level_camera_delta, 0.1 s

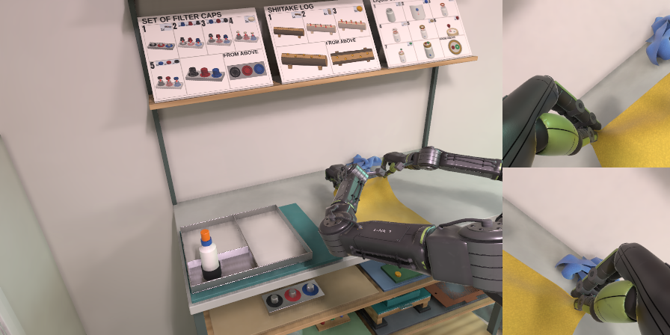R 489 600 1171, -17 89 42, -33 -45 83, 0, tips 15 42 125, 24 49 125, 6 50 127, -10 43 56, -22 42 51. L 285 601 1107, -6 89 45, 11 45 -89, 0, tips 14 -43 125, 24 -50 126, 6 -48 125, -10 -43 56, -22 -42 51. Base. Camera 699, -4 41 91, 100 9 0

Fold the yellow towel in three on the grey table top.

R493518519500500500500t504536482i494484492m497481488r500500500l500500500 L494519520500500500500t505464481i494519491m498516489r500500500l500500500 B500500500
